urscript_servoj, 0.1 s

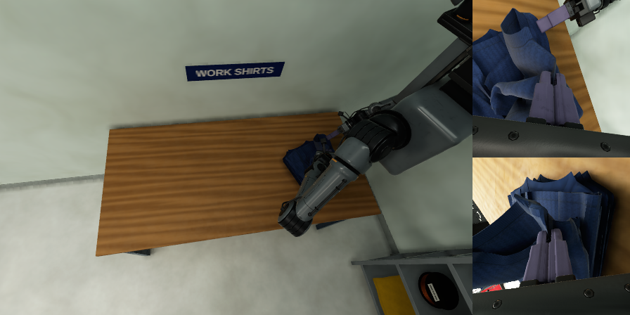R joints 27 58 -92 101 -9 6 -81, 256 -136 147, 11 75 -66, 16 -66 -73, 4. L joints -22 50 -54 128 -7 -22 -143, 157 18 258, 26 -75 -60, -70 -58 42, 5. Torso joints 692. Base. Camera -27 792 1271, 35 -28 -89, -50 -86 8
servoj([0.4652, 1.0106, -1.6143, 1.7694, -0.1565, 0.1034, -1.4128]) # right
rq_move(245) # right
servoj([-0.3789, 0.8666, -0.9434, 2.2349, -0.1265, -0.3796, -2.4877]) # left
rq_move(243) # left
set_torso([0.692])
set_base([0.000, 0.000, 0.0000])

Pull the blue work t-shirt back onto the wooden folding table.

servoj([0.4363, 1.0566, -1.6133, 1.8372, -0.0762, 0.1214, -1.5007]) # right
rq_move(255) # right
servoj([-0.3914, 0.9238, -0.9407, 2.2889, -0.1403, -0.3777, -2.4793]) # left
rq_move(239) # left
set_base([0.000, 0.000, 0.0001])
